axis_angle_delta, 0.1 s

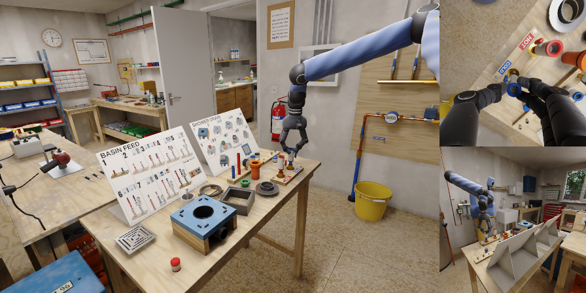R 172 -915 125, 2 -5 -100, 98 -22 3, 14, tips 0 -19 176, 15 17 177, -15 17 177. Base. Camera 640 89 560, -10 -93 -35, -99 14 -7

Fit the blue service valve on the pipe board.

position: 0.1 0.0 -1.1; rotation: 0.93 0.17 0.32 0.3; gripper: 0.0; thumb: 0.0 2.8 -1.3; index: 0.0 -2.1 -0.9; middle: 0.0 -2.2 -0.9
base: 0.0 0.0 0.0
